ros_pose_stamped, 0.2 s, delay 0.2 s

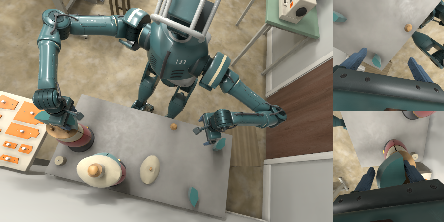R 538 -233 1062, 1 0 -100, 93 36 1, 73. L 280 310 1043, 0 0 -100, -80 -59 0, 106. Base. Camera 595 140 1835, -37 -4 -93, -47 87 15
right_pose: {position: {x: 0.5375, y: -0.2332, z: 1.0617}, orientation: {x: 0.567, y: 0.824, z: 0.004, w: 0.002}}
right_gripper: {position: 0.0729}
left_pose: {position: {x: 0.2803, y: 0.3098, z: 1.0434}, orientation: {x: 0.893, y: -0.451, z: 0.000, w: 0.000}}
left_gripper: {position: 0.1060}
base: {forward: 0.0000, left: 0.0000, turn_left: 0.000}

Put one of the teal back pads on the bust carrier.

right_pose: {position: {x: 0.5375, y: -0.2332, z: 1.0660}, orientation: {x: 0.566, y: 0.824, z: 0.004, w: 0.002}}
right_gripper: {position: 0.0793}
left_pose: {position: {x: 0.2832, y: 0.3112, z: 1.0424}, orientation: {x: 0.895, y: -0.447, z: 0.000, w: 0.000}}
